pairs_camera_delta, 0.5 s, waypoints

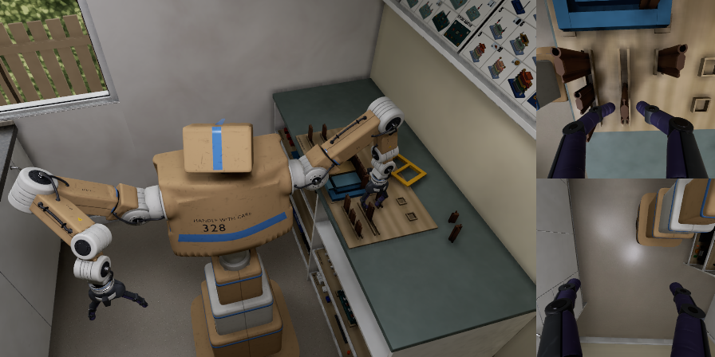R -436 384 1186, 1 69 73, 97 -19 17, 126, tips 0 -74 146, 0 74 147. L 427 108 1674, 0 69 73, 96 -19 18, 30, tips 0 24 146, 0 -23 147. Base. Camera 1390, -1 -69 -72

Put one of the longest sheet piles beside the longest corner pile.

R: position x=+0 y=+0 z=+0 rotation rx=+0.0 ry=+0.0 rz=+0.0 | L: position x=+0 y=+1 z=+0 grip=-11 thumb thumb_x=+0 thumb_y=-6 thumb_z=+0 index index_x=+0 index_y=+5 index_z=+0
